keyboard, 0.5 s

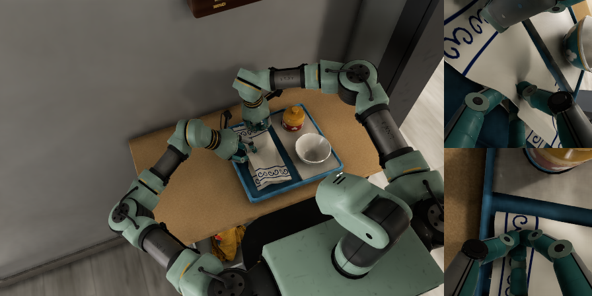R 73 964 711, 15 98 10, 2 10 -100, 0, tips 0 -5 147, 6 5 148, -6 4 148. L 44 964 613, 73 67 16, 65 -75 14, 0, tips 0 7 148, 6 -6 149, -6 -6 149. Base. Camera 1006, -4 84 54, 100 5 0

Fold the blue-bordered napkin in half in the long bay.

R> d2 f2 w1 z17 thumb 0 2 -1 index -5 -2 -2 middle 4 -2 -2 L> z14
